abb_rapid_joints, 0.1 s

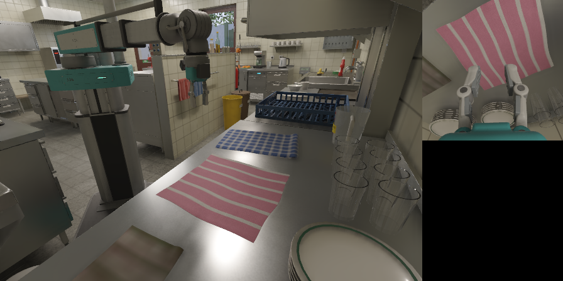R joints -38 117 141 0 -90 20, 633 452 244, 0 0 -100, -30 95 0, 28. Torso joints 789. Camera 1215 336 376, -89 23 -40, 26 97 -3
MoveAbsJ [-37.7,117.3,140.9,0.1,-90.0,20.1], vmax, fine, tool0;
g_MoveTo 27.9;
Set_torso [789.2];

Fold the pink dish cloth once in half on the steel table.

MoveAbsJ [-36.4,134.0,157.3,0.1,-90.1,10.3], vmax, fine, tool0;
